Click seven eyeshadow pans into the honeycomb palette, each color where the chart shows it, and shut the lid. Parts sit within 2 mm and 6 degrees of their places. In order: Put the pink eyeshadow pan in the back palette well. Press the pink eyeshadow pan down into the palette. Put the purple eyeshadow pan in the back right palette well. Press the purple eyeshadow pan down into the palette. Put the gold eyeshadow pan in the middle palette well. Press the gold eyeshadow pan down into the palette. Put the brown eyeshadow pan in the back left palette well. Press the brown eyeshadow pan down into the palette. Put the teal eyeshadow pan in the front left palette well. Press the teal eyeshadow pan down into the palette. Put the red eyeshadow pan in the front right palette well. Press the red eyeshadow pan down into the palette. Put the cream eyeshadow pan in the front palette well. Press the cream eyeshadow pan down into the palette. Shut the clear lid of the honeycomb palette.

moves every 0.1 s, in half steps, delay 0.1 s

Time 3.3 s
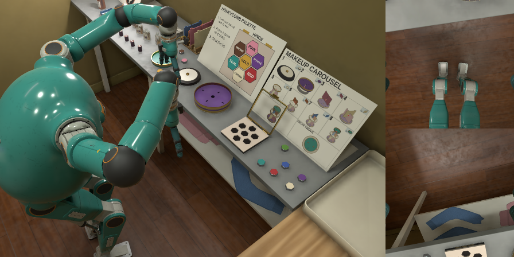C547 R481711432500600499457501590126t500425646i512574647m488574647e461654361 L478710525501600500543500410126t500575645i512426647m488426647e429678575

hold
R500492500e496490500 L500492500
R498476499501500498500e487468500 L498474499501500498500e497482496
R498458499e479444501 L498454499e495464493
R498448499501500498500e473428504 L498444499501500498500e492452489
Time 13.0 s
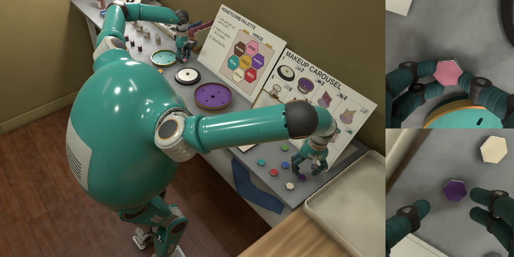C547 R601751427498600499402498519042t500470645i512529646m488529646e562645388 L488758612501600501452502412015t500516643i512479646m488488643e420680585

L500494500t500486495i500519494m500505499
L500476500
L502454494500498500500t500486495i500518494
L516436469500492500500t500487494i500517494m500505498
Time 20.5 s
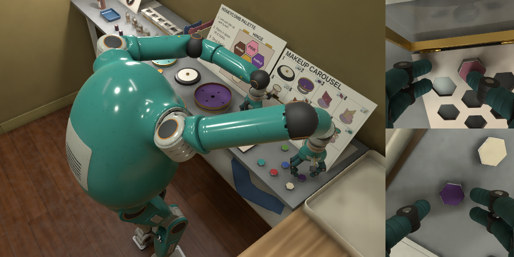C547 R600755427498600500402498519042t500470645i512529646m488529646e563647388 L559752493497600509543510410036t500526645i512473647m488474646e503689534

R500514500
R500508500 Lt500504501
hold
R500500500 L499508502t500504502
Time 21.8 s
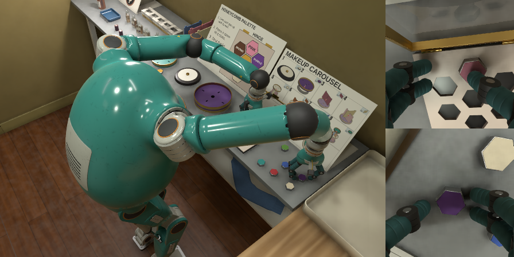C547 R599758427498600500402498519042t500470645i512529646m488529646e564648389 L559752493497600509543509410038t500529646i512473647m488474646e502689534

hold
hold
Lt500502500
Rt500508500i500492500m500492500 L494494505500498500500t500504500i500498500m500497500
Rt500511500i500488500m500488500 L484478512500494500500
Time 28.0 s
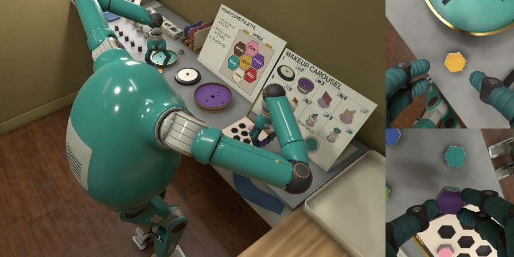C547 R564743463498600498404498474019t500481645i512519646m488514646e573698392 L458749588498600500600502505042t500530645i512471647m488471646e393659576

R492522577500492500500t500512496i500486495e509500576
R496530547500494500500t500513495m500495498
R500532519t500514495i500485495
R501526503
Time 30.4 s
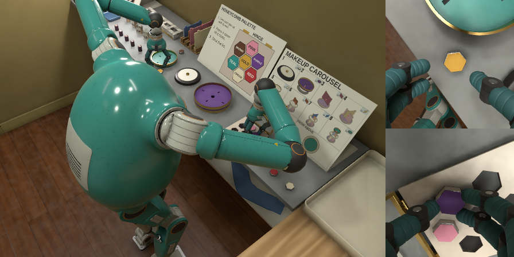C547 R561754479499600499405498469019t500481645i512520646m488514645e573702404 L458749588498600500600502505042t500530645i512471647m488471646e393658576

R500500500t500497500i500503500m500503500
Rt500496500i500503500m500504501
Rt500493500i500505500m500509501
Rt500493500i500503500
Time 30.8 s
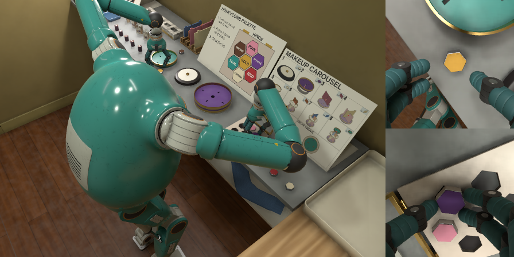C547 R561754479498600498405498468025t500478645i512523647m488517645e573702404 L458749588498600500600502505042t500530645i512471647m488471646e393658576

Rt500493501i500502500m500507501
R500498500
R500494500t500496501
R500490500t500499500
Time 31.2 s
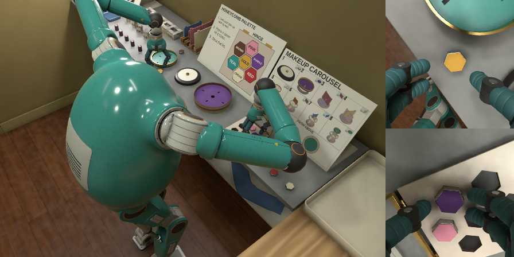C547 R561754479498600498405498468038t500471645i512526647m488525646e573702404 L458749588498600500600502505042t500530645i512471647m488471646e393658576

R500486500t500502500m500501500
R498484499t500503500
R490484497499502504500
R483486493498502508500
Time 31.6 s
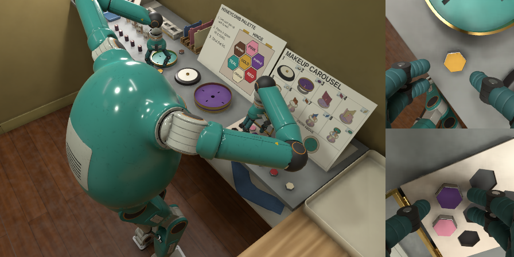C547 R561751478498600498405498469038t500471646i512526647m488526647e574701405 L458749588498600500600502505042t500530645i512471647m488471646e393658576

R476492490496500511500
R476500490496500511500
R483510493
R493514496
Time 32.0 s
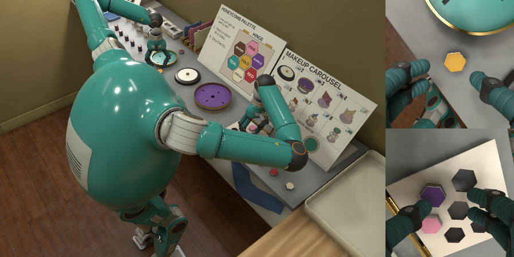C547 R556750476491600496405490469037t500472646i512526647m488526647e573701404 L458749588498600500600502505042t500530645i512471647m488471646e393658576

R498516499
R500512500
R500510500
hold
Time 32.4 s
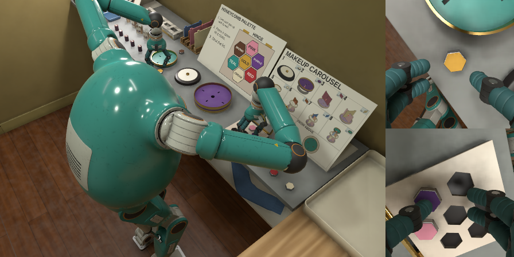C547 R556752476491600496405490470036t500473645i512526647m488526647e573702404 L458749588498600500600502505042t500530645i512471647m488471646e393658576

hold
L506510500
L513522498500498500500
Rt500498501 L513534498
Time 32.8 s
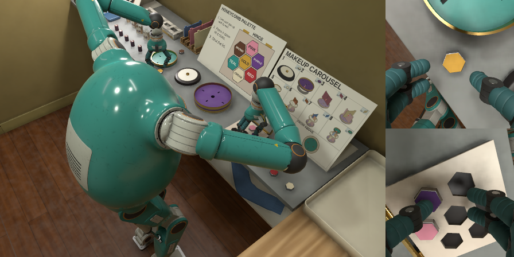C547 R556752476492600496405491470036t500474645i512526647m488526647e573702404 L459751588498600500600502506042t500530645i512471647m488471646e394661577

L507538498
Rt500497501 L503532499e510512507
L502520501
L502508501
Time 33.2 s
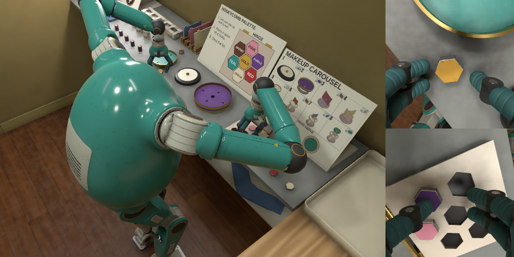C547 R556752476492600496405491469036t500473645i512526647m488526647e573702404 L460757588498600500600502506042t500530645i512471647m488471646e396664579

Rt500497501
L499500502
hold
R499506497t500494501i500503500m500503500 Lt500496500i500504500m500504500
R502494486499504502500t500493501 Lt500488500i500512500m500512500
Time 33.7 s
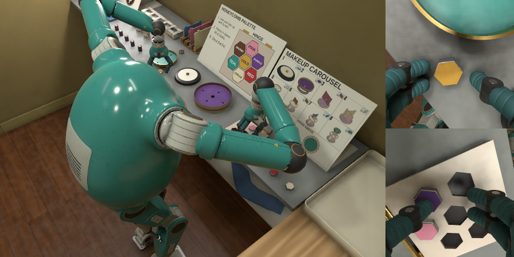C547 R556752476492600496405491469036t500473645i512526647m488527647e573702403 L460758588498600500600502506042t500530645i512471647m488471646e396664579

R508482469499510502500t500493501m500502500 L502500501
R516480442501520498500t500498500 Lt500493499i500506499m500505499
R524490417499528496500t500502500 Lt500484494i500513496m500512496
R527496402500532494500 Lt500480491i500517493m500514494
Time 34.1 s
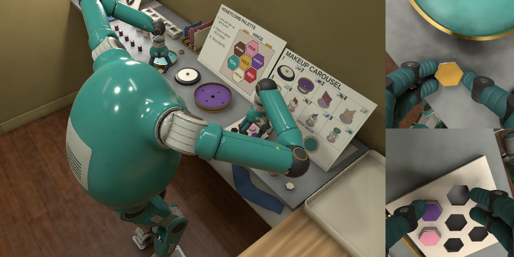C547 R558749467492600497402492480045t500467646i512529647m488529647e572698390 L460758588498600500600502506023t500520645i512480647m488481646e396664579

R528496400502534494500 Li500518493m500513495
R524498411501530496500 Lm500510497
R521498427501526496500 Lt500489496i500514495m500504499
R516498449501518496500 Lt500490496m500502499
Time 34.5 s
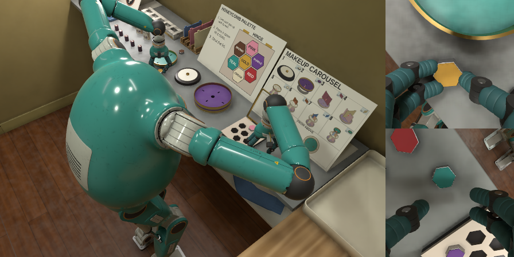C547 R564748447495600500400495503043t500469646i512529647m488529647e566689369 L460758588498600500600502506017t500518644i512480647m488487644e396664579

R510500468499512497500 Lm500502499
R505500483 Li500513495
R502500494 L500498500
L503478499
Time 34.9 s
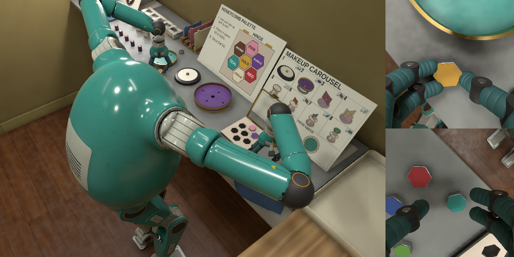C547 R566748440497600501401497511043t500469646i512529647m488529647e564685365 L460758588498600500600502506018t500518644i512480647m488486644e396664579

L509458492500504500500
L532452466500516500500t500489496i500515495m500504499
L557456440500526500500
L570468424499534502500
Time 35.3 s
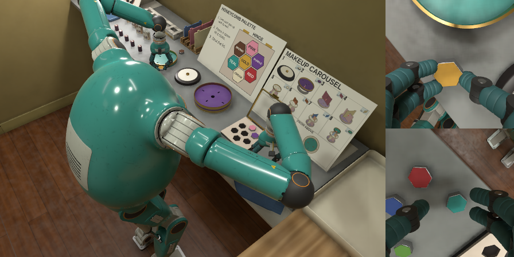C547 R566748440497600500401497511043t500469646i512529647m488529647e564685365 L463751585498600501600502501018t500518644i512480646m488485645e396662578

L577480417500538500500
L580486414500538500500e581548528
L580486414500538500500e595546524
L580486412500538500500
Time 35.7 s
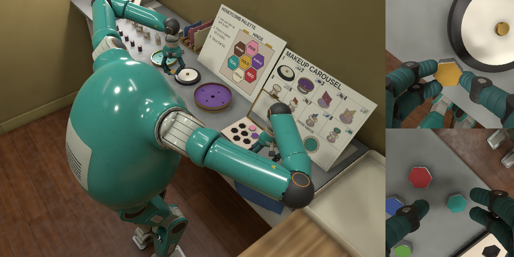C547 R566748440497600500401497511043t500469646i512529647m488529647e564686365 L482745565498600502596502471018t500518644i512480646m488485645e415674585

L580486414498538499500
L580488414498538499500
L580488414500538500500
L580486414500540500500
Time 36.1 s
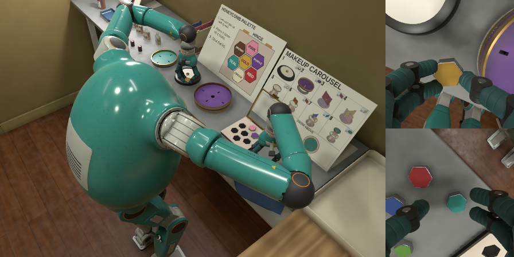C547 R566748440497600500401497511043t500469646i512529647m488529647e564686365 L497742548499600501585502448018t500518644i512480646m488485645e434681586

L580486414501540498500e619512469
L578486414501538498500e616504459
L578486414500538500500
L578490412498536499500
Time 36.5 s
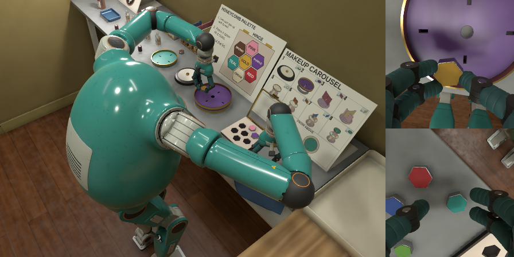C547 R566748440497600500401497511043t500469646i512529647m488529647e564686365 L514739529499600503566502425018t500518644i512480646m488485645e460685579

L578496412498532499500
L577506409501526498500
L576516405501518498500t500487495i500516494m500506498
L573528403t500485494i500517494m500507498
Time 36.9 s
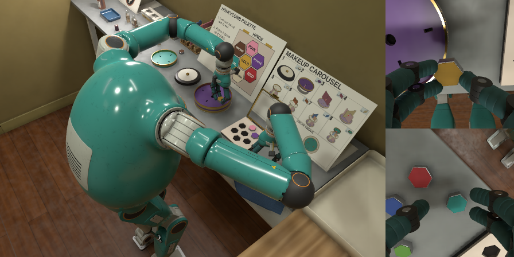C547 R566748440497600500401497511043t500469646i512529647m488529647e564686365 L533739507499600503545503411018t500518644i512480646m488486645e487686559

L568536406501504498500t500483493i500519493m500509497
L560538416m500508497
L552534430t500482493i500520493m500509497
L536526453499498497500t500483493
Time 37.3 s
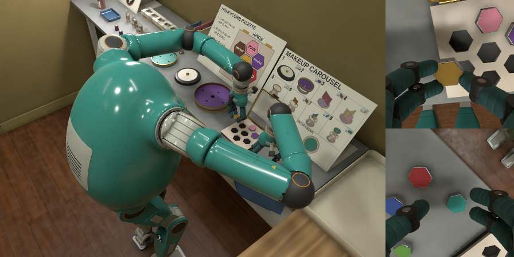C547 R566748440497600500401497511043t500469646i512529647m488529647e564686365 L547747488499600503542503409017t500518644i512480646m488486645e500690540

L522518471
L511510487t500486495i500517494m500506498
L503504497t500490496i500514495m500503499
hold
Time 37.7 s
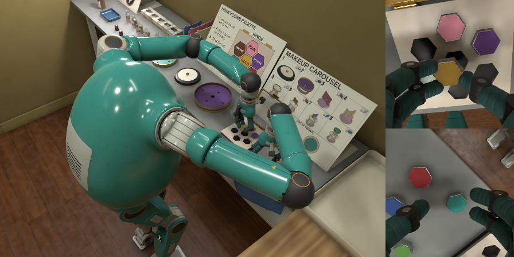C547 R566748440497600500401497511043t500469646i512529647m488529647e564686365 L551750482500600503543503410017t500518645i512480647m488486645e502691536

Lt500490497i500513496m500502500
L500500500
L504502495t500491497m500503499
L506506489m500503499
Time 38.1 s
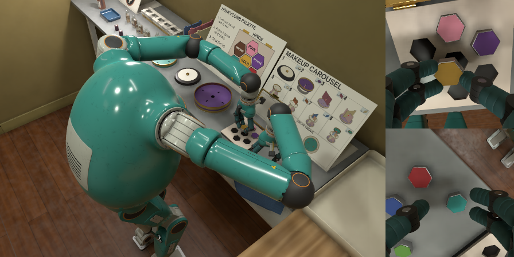C547 R566748440497600500401497511043t500469646i512529647m488529647e564686365 L552750482500600503543502410018t500518645i512480647m488486645e502691536

L505514491t500492497i500512496m500502499
L501520496
L500518500t500493497i500511496m500501499
L500512500
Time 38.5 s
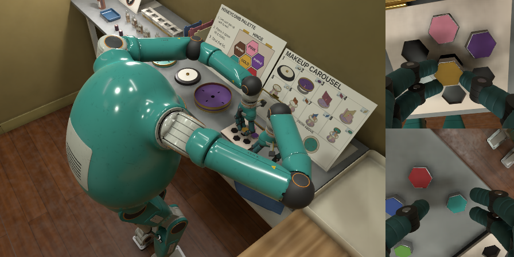C547 R566748440497600500401497511043t500469646i512529647m488529647e564686365 L552753481500600502543502410018t500519645i512480647m488486645e502692534

L500510500
L500508500t500491497i500512496m500502500
Lt500489496i500513495m500503499
Lt500487495i500515494m500506498
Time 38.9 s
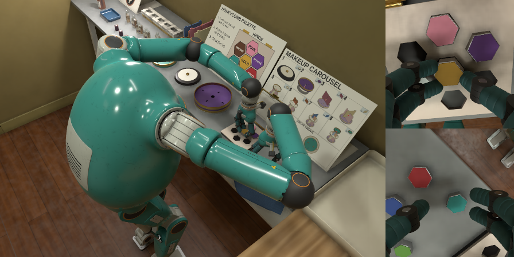C547 R566748440497600500401497511043t500469646i512529647m488529647e564685365 L552755481500600502543502410018t500519645i512480646m488486645e502693534

Lt500485495i500517494m500507498
Lt500483493i500518493m500508497
Lt500487495i500514495m500506498
L499502502t500496499i500505499m500502500
L499500502t500501500i500499500m500499500
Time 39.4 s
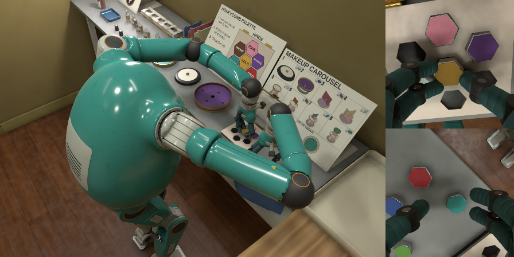C547 R566748440497600500401497511043t500469646i512529647m488529647e564686365 L552755480500600502543502410018t500518645i512480646m488486645e502693534

Lt500502500i500498500m500498500
Lt500504500i500497500m500496500
Lt500505500i500496500m500495500
Lt500507501i500495500m500491501
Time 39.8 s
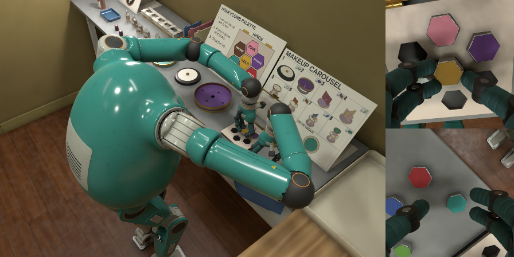C547 R566748440497600500401497511043t500469646i512529647m488529647e564686365 L552755481500600502543502410025t500522645i512477647m488483645e502693534

Lt500508501i500497500m500492501
Lt500507501m500494501
L500498500t500506501
L500494500t500505501
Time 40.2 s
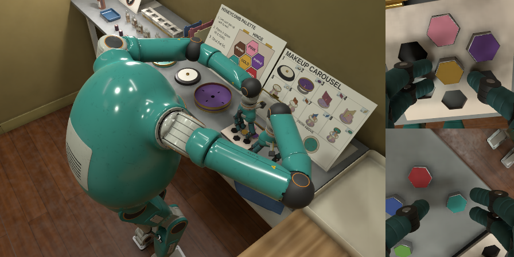C547 R566748440497600500401497511043t500469646i512529647m488529647e564686365 L552754481500600502543502410038t500529645i512474647m488475646e502693534

L500488500t500501500m500499500
L500484500t500498500
L498484506502500501500t500497500
L496484513505500504500t500497500
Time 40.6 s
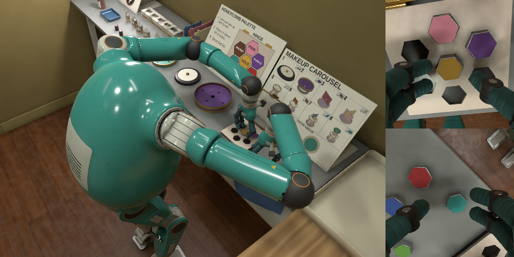C547 R566748440497600500401497511043t500469646i512529647m488529647e564686365 L552752481500600503543502410039t500530646i512474647m488474646e502692534

L493488521509500505500
L491496529511500506500
L493504523509500505500
L496510513
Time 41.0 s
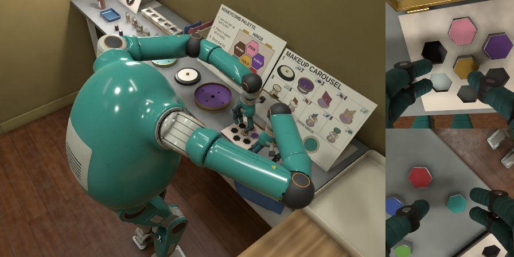C547 R566748440497600500401497511043t500469646i512529647m488529647e564686365 L550750486496599510543510410037t500528646i512474647m488474646e502689535

L499514504
L500514500
L500512500
Lt500501500
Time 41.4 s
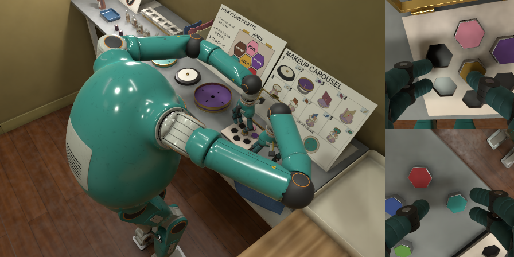C547 R566748440497600500401497511043t500469646i512529647m488529647e564685365 L550752486497599510543510410035t500526645i512474647m488474646e502690535

hold
L497508501t500502501
hold
L497490503502498501500
L495464509502494501500t500503501
L486452529503478499500t500501500
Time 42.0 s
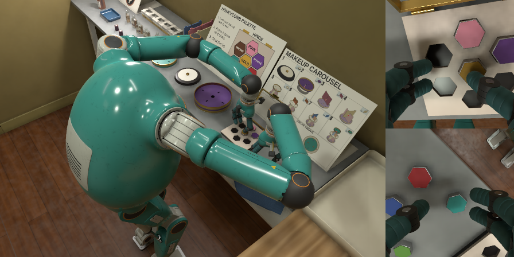C547 R566749440497600500401497511043t500469646i512529647m488529647e564686365 L550750487496599510544510411037t500528646i512474647m488474646e502688537

L474462557501458496500t500499500
L466478575500444494500
L464488581500438494500
L461494582501436496500
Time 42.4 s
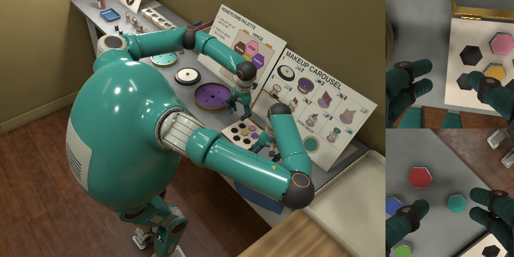C547 R566748440497600500401497511043t500469646i512529647m488529647e564685365 L544743500497600509571508430036t500527646i512474647m488474646e494687551

L461494582501436496500
L461496582501438496500
L461496582499438496500
L461496582499436496500
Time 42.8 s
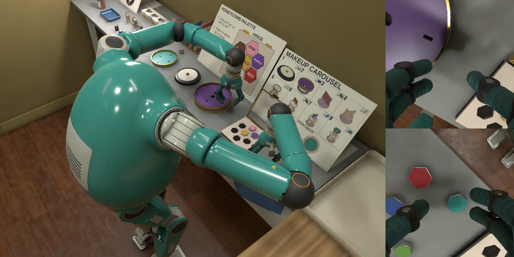C547 R566748440497600501401497511043t500469646i512529647m488529647e564685365 L536742518497600508595505470036t500527646i512474647m488474646e481687565

L463494583501436496500
L463494583501438496500
L461496582499438496500
L461496582499436496500
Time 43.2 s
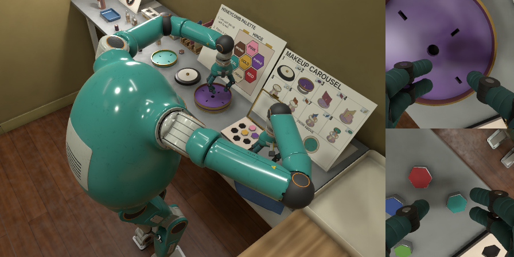C547 R566748440497600501401497511043t500469646i512529647m488529647e564685365 L529741534498600506599501512036t500527646i512474647m488474646e470687573

L463494583501436496500
L463496583501438498500
L461496582499438497500
L461494582499436496500
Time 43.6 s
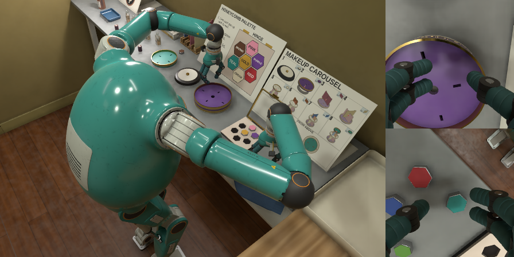C547 R566748440497600500401497511043t500469646i512529647m488529647e564685365 L519740554498600505579499561036t500527646i512474647m488474646e450685582

L463494583499436496500
L463496583499436497500
L461496582499438497500
L461494582499438497500
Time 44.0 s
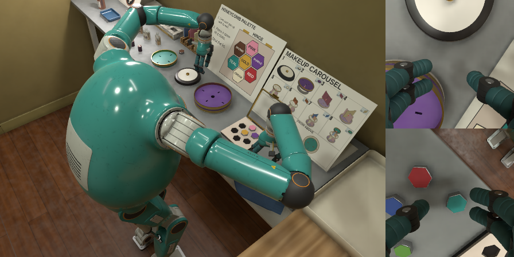C547 R566748440497600500401497511043t500469646i512529647m488529647e564685365 L511738572499600503541498591036t500527646i512474647m488474646e437682585

L461496582499436497500
L463496583501436498500
L463496583501438498500
L461494582499438497500
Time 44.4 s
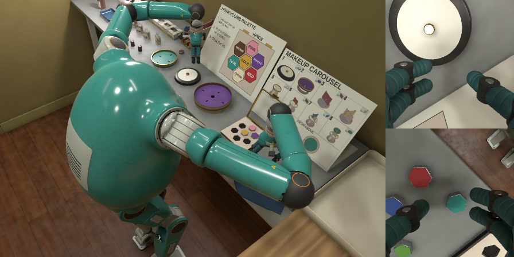C547 R566748440497600500401497511043t500469646i512529647m488529647e564685365 L504737588500600502500498600036t500527646i512474647m488474646e429680586

L461494582499438497500
L461494582498436499500
L461496582498436499500
L463496583499438497500
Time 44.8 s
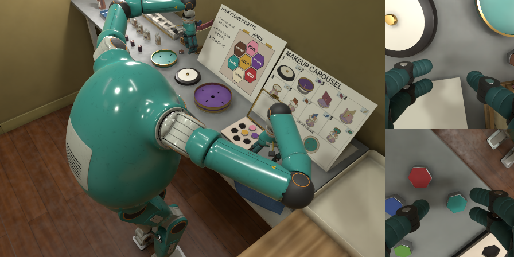C547 R566748440497600500401497511043t500469646i512529647m488529647e564686365 L495736606501600500454500589036t500527646i512474647m488474646e423678586

L463494583501438498500
L466494575500442500500
L471496566498448499500
L477498552498460499500
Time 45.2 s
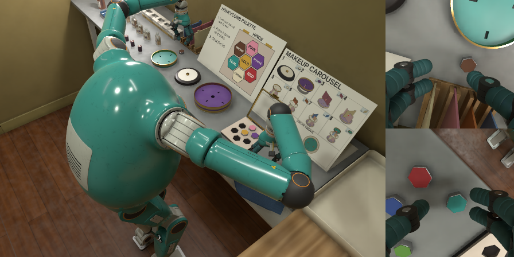C547 R566748440497600500401497511043t500469646i512529647m488529647e564686365 L487735625503600500416503555036t500527646i512474647m488474646e422678586

L484498537500474500500
L490498520502486501500
hold
hold
